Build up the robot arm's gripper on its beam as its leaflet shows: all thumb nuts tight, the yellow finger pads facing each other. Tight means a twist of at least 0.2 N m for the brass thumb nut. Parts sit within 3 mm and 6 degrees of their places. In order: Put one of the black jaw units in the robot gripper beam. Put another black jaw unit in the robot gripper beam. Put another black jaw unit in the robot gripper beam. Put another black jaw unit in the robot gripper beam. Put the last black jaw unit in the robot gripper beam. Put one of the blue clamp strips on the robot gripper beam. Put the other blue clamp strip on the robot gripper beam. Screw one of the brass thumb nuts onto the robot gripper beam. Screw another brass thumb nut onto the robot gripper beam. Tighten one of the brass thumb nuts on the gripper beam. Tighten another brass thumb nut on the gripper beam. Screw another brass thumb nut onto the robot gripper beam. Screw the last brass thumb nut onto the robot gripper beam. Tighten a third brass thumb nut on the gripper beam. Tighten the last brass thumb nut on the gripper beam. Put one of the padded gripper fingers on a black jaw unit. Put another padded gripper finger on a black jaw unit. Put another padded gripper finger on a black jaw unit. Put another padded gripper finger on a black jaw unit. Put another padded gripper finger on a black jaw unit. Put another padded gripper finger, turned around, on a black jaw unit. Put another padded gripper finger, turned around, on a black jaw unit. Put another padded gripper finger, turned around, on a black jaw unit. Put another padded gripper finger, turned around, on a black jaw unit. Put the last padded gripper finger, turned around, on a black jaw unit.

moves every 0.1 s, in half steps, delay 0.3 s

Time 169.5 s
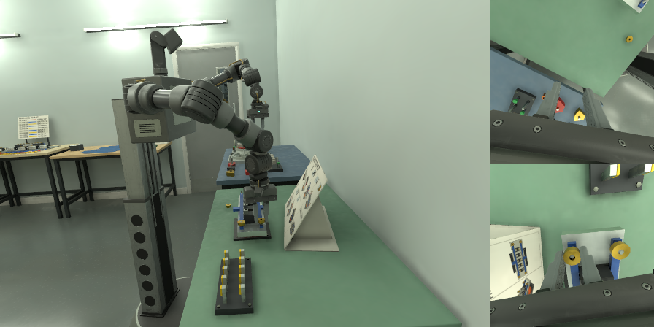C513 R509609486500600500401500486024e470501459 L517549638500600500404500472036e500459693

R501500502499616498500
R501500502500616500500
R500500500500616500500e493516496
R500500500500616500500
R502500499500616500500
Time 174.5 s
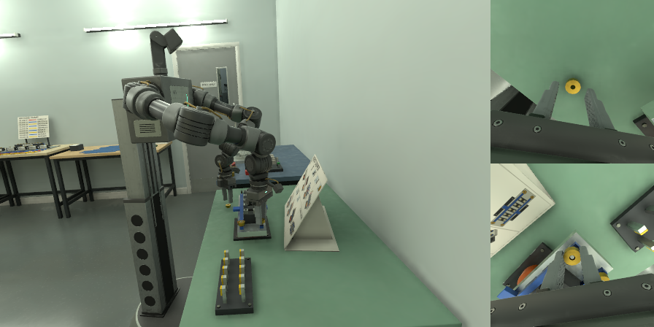C513 R509610486500600500448500415024e463517455 L471628593500600501557500418042e508528631

L497534497
L498534501
L501522502
hold
hold
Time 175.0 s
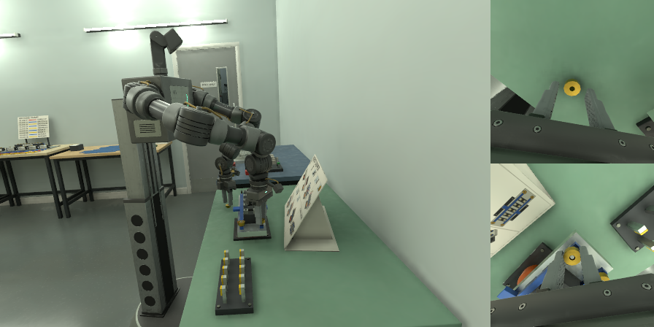C513 R509610486500600500448500415024e463517455 L471632592500600500557500418042e507532631

L500500500
L500500500500502500460
L500500500500502500460
L500500500500500500460
hold
L501498502
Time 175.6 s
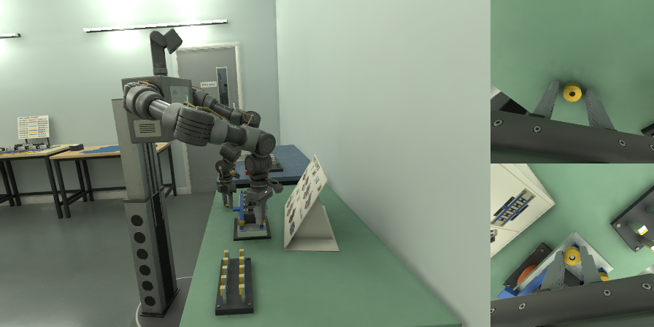C513 R509610486500600500448500415024e463517455 L471635592500600500557500418040e506534631

L500482500498498501500
L503462497498494501500
L510432491500478500500
L519410480500458500500e520434484
L529404469501436502500e520428482
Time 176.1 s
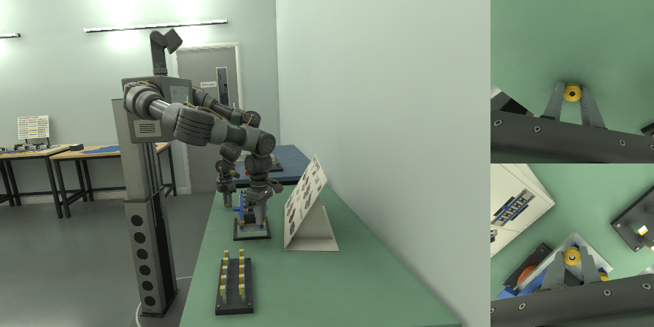C513 R509610486500600500448500415024e463517455 L471634592500600500557500418025e507533631

L537410461502418501500e516434483
L541424459502406501500e512428476
L542436457500404500500e508432475
L542448457500406500500e503452481
L542460457500406500500e500452477
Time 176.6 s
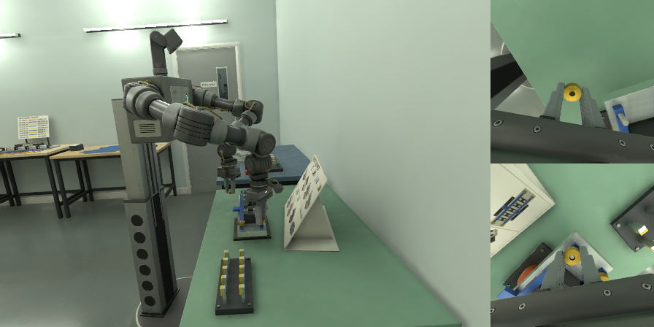C513 R509610486500600500448500415024e463517455 L476613586500600500587500451025e511518629

L539476460500412500500e498464478
L534490466500424500500e495490483
L523508477500450500500e495514491
L514520490499472498500e496518495
L503522497
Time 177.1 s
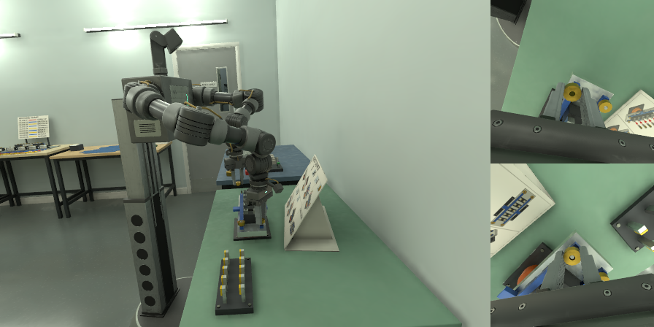C513 R509610486500600500448500415024e463517455 L487600575500600501595500532025e512504622

L502514499
L500510500498500501500
L500508500
L501506502500500500500
hold
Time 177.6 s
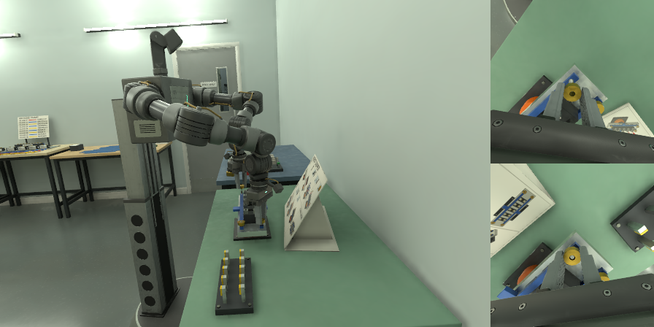C513 R509610486500600500448500415024e463517455 L490604571500600501584500555025e511507621

hold
hold
L498500501
L498502499
L497504497
L498508499
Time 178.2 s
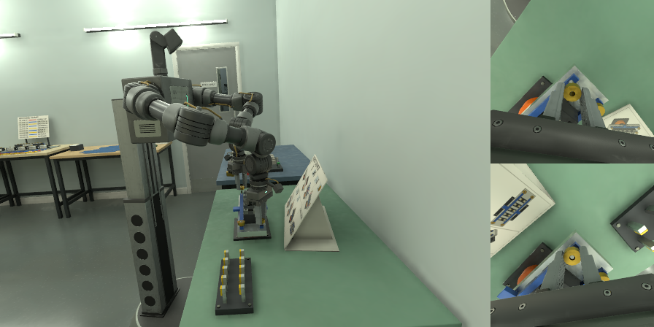C513 R509610486500600500448500415024e463517455 L490605571500600500584500555025e511508621

L500510500
L501510502
L500510500
L500510500
L500510500
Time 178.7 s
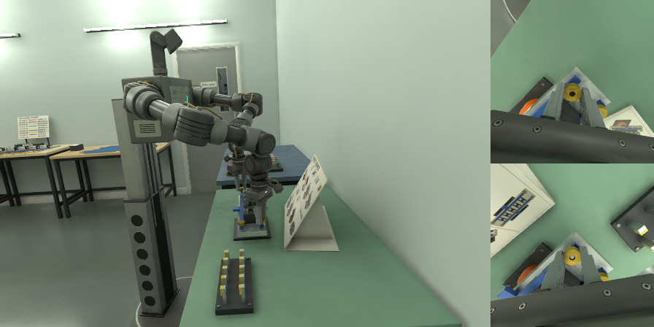C513 R509610486500600500448500415024e463517455 L490607571500600500584500555025e511510620

L501510502
L501508502
L500500500
hold
hold
